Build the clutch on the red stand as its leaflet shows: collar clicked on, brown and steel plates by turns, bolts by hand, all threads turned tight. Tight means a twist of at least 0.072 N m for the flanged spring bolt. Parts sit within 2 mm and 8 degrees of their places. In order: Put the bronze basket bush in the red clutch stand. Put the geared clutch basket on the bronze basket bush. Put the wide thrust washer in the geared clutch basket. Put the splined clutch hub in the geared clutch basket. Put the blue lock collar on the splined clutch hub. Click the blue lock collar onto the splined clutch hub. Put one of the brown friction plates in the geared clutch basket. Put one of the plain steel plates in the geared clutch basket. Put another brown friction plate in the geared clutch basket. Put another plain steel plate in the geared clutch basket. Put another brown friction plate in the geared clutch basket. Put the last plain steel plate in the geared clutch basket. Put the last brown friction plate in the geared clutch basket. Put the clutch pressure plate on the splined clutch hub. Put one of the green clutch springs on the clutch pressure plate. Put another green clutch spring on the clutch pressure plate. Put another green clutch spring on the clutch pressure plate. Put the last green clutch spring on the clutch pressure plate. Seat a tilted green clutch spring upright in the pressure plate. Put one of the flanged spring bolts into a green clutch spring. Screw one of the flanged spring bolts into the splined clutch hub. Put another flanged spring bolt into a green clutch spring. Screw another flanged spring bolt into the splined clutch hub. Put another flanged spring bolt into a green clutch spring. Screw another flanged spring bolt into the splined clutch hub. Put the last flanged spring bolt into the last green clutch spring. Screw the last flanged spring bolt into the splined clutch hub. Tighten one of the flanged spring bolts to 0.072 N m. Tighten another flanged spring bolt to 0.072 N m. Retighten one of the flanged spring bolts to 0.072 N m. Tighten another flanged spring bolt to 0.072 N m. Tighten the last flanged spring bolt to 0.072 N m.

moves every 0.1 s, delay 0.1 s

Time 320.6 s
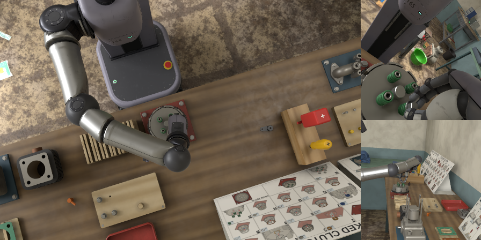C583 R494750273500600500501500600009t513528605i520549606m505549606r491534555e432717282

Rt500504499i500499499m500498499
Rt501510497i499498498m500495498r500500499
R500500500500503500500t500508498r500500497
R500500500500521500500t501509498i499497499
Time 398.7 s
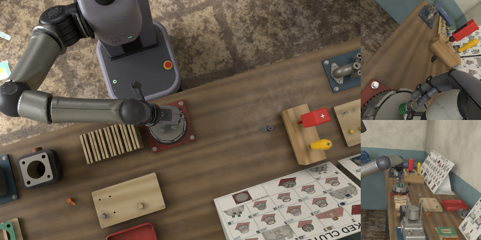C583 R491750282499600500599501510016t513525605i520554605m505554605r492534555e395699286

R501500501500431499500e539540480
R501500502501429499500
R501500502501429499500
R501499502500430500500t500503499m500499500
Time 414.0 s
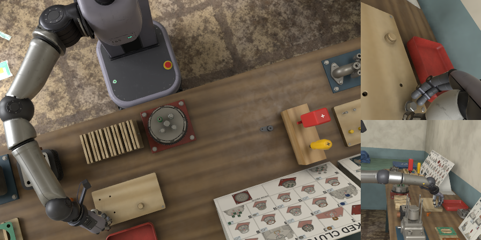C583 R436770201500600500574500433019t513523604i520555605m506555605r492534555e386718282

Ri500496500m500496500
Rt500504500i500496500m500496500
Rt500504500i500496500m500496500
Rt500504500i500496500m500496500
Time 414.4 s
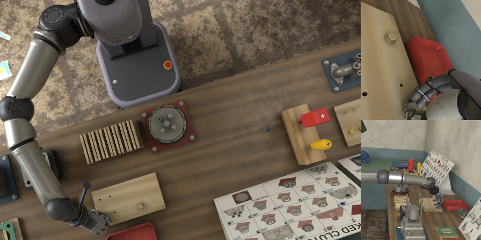C583 R436770201500600500574500433010t513528604i520551605m506551605r492534555e386718282

Rt500499500i500495500
Rt500504498i499499499m500499499
Rt500507498i499499499m500499499r500500498
hold
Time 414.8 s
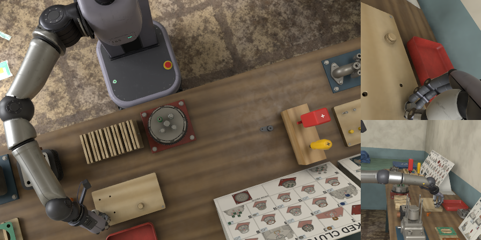C583 R436770201500600500574500433007t513528605i520548606m506548605r492534555e386718282

Ri500497499m500497499r500500497
hold
Rr500500498
Rr500500498
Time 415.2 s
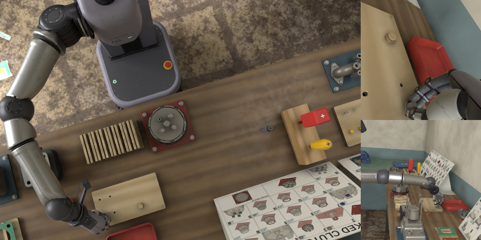C583 R436770201500600500574500433006t513530604i520549605m506549605r492534552e386718282

hold
R500495501
R500489501t501506498r500501499
R504479506500498500500e497494503
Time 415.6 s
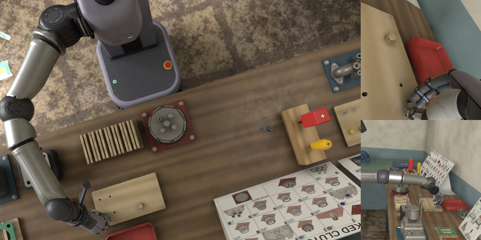C583 R436769201500600500574500433006t513530605i521549605m506549605r492534550e386718282

R510468516500494500500e493489505
R517461528500489500500
R523461539500485500500
R528465546500482500500
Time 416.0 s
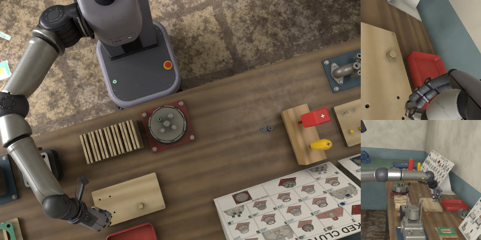C583 R439759207500600500579500439006t513530604i521549605m506549605r492535550e384714284

R530470550500480500500
R532477552500478500500
R533484554501477500500
R533491555501477500500e495498503
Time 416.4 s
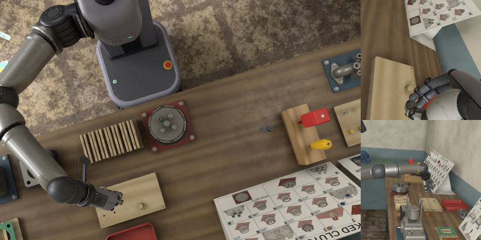C583 R449749224500600500591500459006t513531604i521549605m506549605r492535550e379709287

R533495555501478500500e496500502
R533499555500478500500
R534500554500477500500
R534499554500477500500
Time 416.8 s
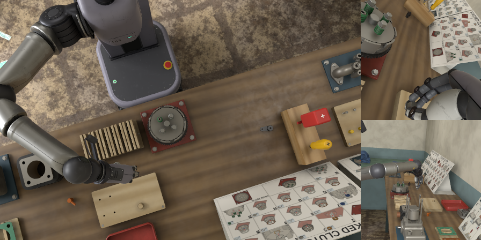C583 R460748243500600500599500485006t513531604i521549605m506549605r492535550e378708288

R534498555501477500500
R533496555501478500500
R533495555500478500500
R533493554500478500500e519496493
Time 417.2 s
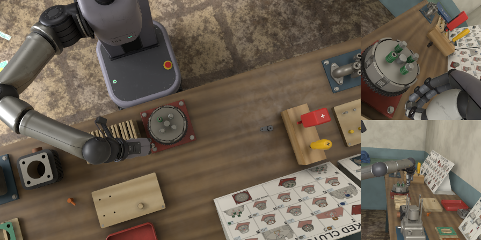C583 R471747261500600500599500512006t513531604i521549605m506549605r492535550e381706288

R533492554500477500500
R527493544500470500500
R517496528500456501500
R508498512501444500500
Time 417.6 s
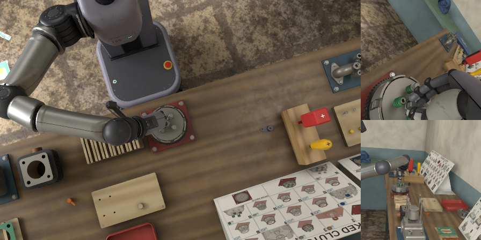C583 R481745278499600499591501542006t513531604i521549605m506549605r492535550e388704285

R503500503501437500500e548519484
R501500501501435500500
R501500501500435500500
R501499501500447500500
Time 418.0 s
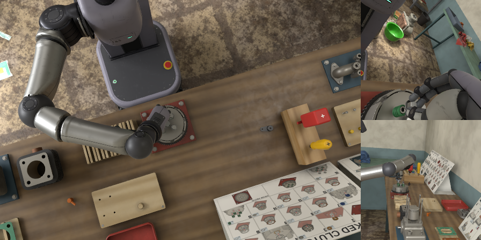C583 R482745280500600499539501592005t513531604i521549605m506549605r492535550e404710280

R501499501501467500500
hold
hold
hold
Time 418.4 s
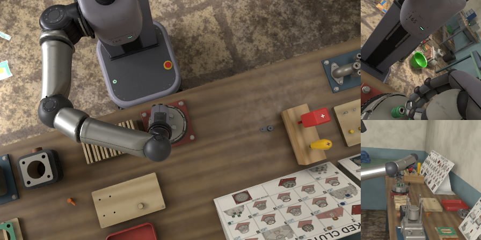C583 R482745280500600501501499600005t513531604i521549605m506549605r492535550e416711280

hold
hold
hold
R500500501499500500500
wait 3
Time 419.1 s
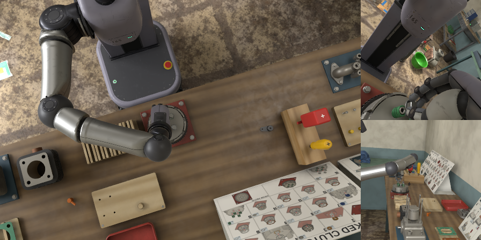C583 R482745280500600500501500600005t513531604i521549605m506549605r492535550e416711280

R501504502
R502508502
R502509502
R501508502
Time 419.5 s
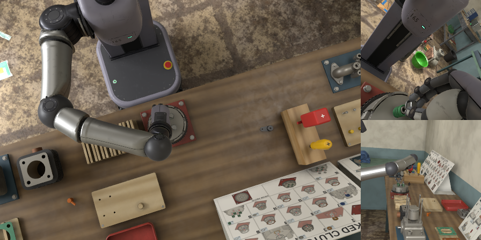C583 R482746280500600500501500600005t513531604i521549605m506549605r492535550e416711280

R501507501
R500507501e500507498
hold
Rt500505499
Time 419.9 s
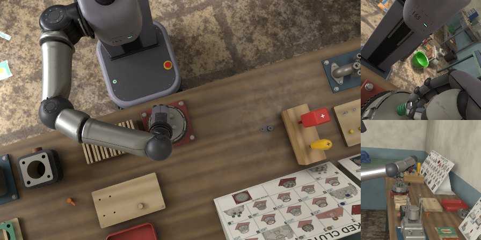C583 R482749280500600500501500600004t513531604i520548605m506547604r492535550e416712280

R501502501
Rm500499500
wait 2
R500502500t500509497i499497499r500501499
R499502500500504501500t501510497m500498500
R499502499500523501500r500501498
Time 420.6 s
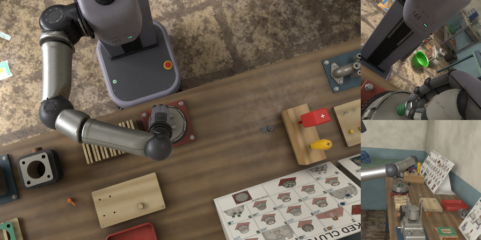C583 R482749280500600500501500600005t513530605i520548605m505548604r492535549e416713279

R500502500500546500500
R499502500500562500500e445494504
R499502500500569500500
R500502500501570500500
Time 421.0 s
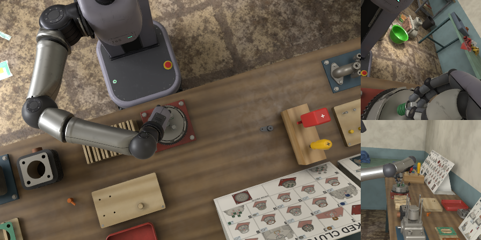C583 R482749280500600499551501586005t513530605i520548605m505548604r492536548e405711280

R500502500501571499500e452477520
R500502501501569499500
R500502501501566499500
R501502501501563499500
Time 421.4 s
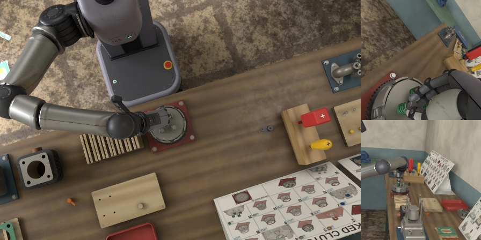C583 R482749280499600499598501521005t513530605i520548605m505548605r492536548e389704285

R501502501501561499500
R500502501500560499500e524438543
R500502501500560499500
R500502501500562500500e548450544
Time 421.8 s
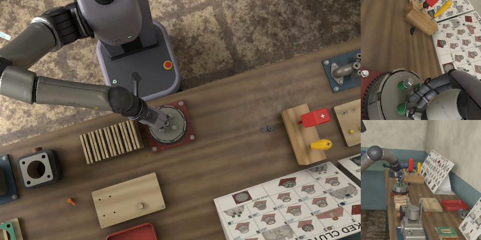C583 R482749280499600500587501451005t513530605i520548605m505548605r492536548e389685297

R500502500500565500500
R501502500500569500500
R501502499499571500500e567481533
R501502500499571500500
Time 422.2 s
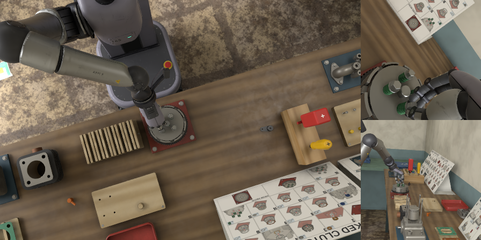C583 R482749280500600501528501404005t513530605i520548605m505548605r492536548e407669312

R500502500499571500500e563502516
R500502500500571500500
R500502500500571500500e552518497
R501502500500566501500t500507498i499498500m500499500r500500499
